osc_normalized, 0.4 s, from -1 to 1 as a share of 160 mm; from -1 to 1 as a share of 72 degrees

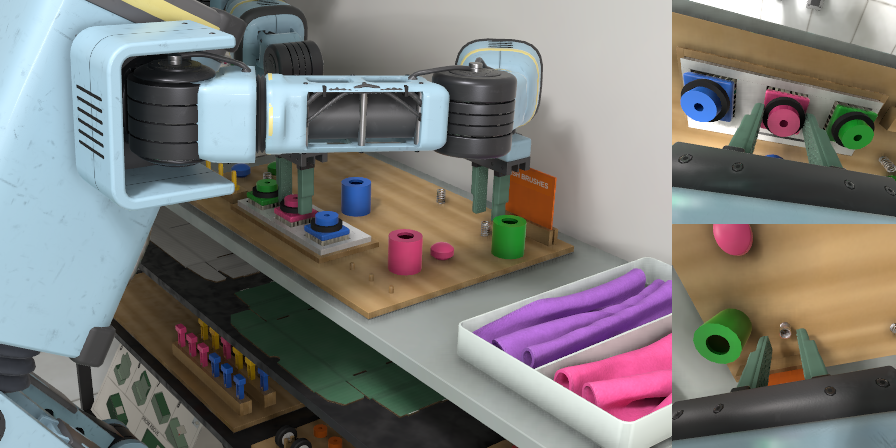R 605 -185 56, 0 0 -100, 0 100 0, 31. L 380 3 59, 0 0 -100, 0 100 0, 46. Base. Camera -385 -1217 612, 52 76 -38, 82 -57 0

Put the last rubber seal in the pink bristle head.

[0.000, 0.000, 0.000, 0.000, 0.000, 0.000, 0.44, -0.001, 0.000, -0.011, 0.000, 0.003, 0.000, 0.25, 0.000, 0.000, 0.000]
